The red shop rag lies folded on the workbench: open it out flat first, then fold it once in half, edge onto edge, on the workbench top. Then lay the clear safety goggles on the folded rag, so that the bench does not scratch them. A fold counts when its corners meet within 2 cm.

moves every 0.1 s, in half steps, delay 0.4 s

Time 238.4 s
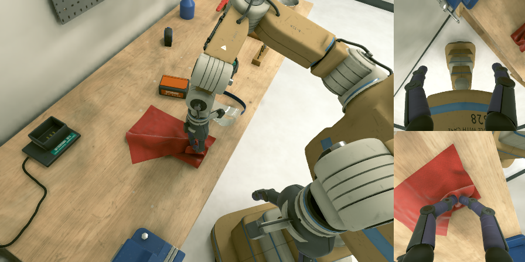C556 R514666346500600500542500409000t500490645i500506644e538575388 L545609268500600500473500596126t500575646i500426647e595538235

hold
hold
hold
R504498499
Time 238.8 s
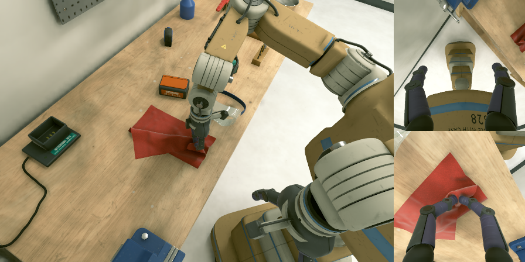C556 R515668350500600500527500404000t500490645i500506644e540577392 L545609268500600500473500596126t500575646i500426647e595538235

R506502501500502500500
R509506505500504500500
R511508507500504502500
R513510506500504502500
R513510506500504500500
R511506507500504500500
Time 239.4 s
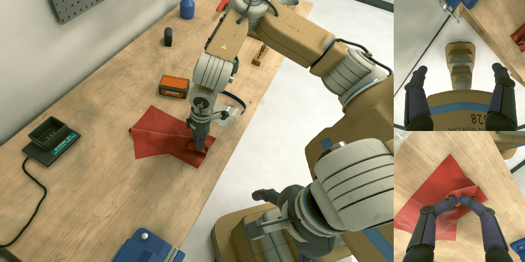C556 R516669350500600500527500404000t500490645i500506644e540578392 L545609268500600500473500596126t500575646i500426647e595538235

R508504503
R506500501
hold
hold
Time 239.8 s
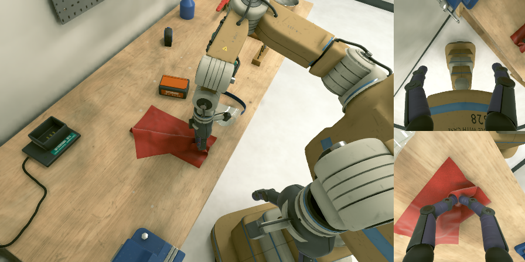C556 R518671352500600500524500403000t500490645i500506644e541579394 L545609268500600500473500596126t500575646i500426647e595538235

hold
Rt500507497i500492497
Rt500500499i500501500
Rt500492501i500511502
Rt500489501i500514502
Ri500513502
Ri500507501
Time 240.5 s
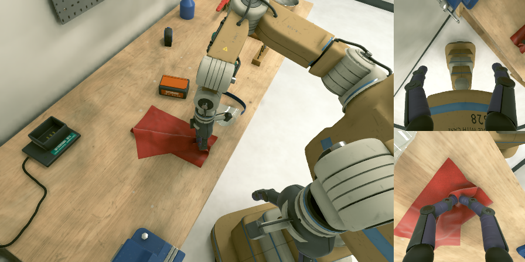C556 R518672352500600500523500403000t500490645i500506644e541580395 L545609268500600500473500596126t500575646i500426647e595538235

hold
hold
hold
hold
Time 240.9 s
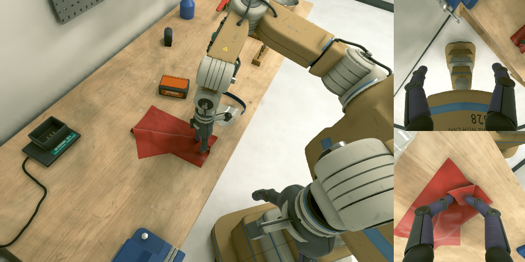C556 R518672352500600500523500403023t500480646i500519646e541580395 L545609268500600500473500596126t500575646i500426647e595538235

R502494498t500491500i500509500
R502486498
R502472500t500493500
R502458500
R495454497500496502500
R485460496500490502500i500501500
R469468494498482502500e498480488
